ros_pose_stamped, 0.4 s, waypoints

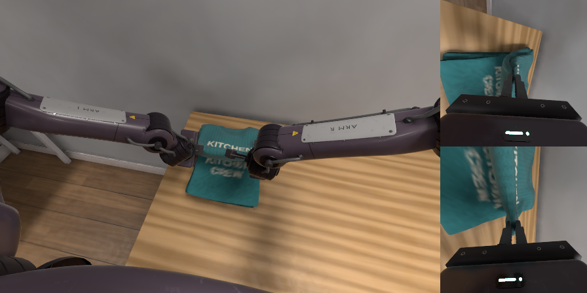R 555 -29 995, 65 1 -76, 76 1 65, 8. L 552 191 995, 65 1 -76, 76 1 65, 6. Base. Head 12 52. Camera 131 17 1568, 61 12 -79, 20 -98 0
right_pose: {position: {x: 0.5550, y: -0.0291, z: 0.9947}, orientation: {x: 0.659, y: 0.668, z: 0.248, w: 0.243}}
right_gripper: {position: 0.0075}
left_pose: {position: {x: 0.5519, y: 0.1914, z: 0.9954}, orientation: {x: 0.660, y: 0.666, z: 0.247, w: 0.244}}
left_gripper: {position: 0.0062}
base: {forward: 0.0000, left: 0.0000, turn_left: 0.000}
head: {pan: 0.202, tilt: 0.900}

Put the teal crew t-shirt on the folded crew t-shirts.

right_pose: {position: {x: 0.4813, y: -0.0307, z: 0.9229}, orientation: {x: 0.667, y: 0.679, z: 0.217, w: 0.216}}
right_gripper: {position: 0.0070}
left_pose: {position: {x: 0.4785, y: 0.1907, z: 0.9243}, orientation: {x: 0.670, y: 0.677, z: 0.216, w: 0.214}}
left_gripper: {position: 0.0064}
base: {forward: 0.0000, left: -0.0002, turn_left: 0.000}
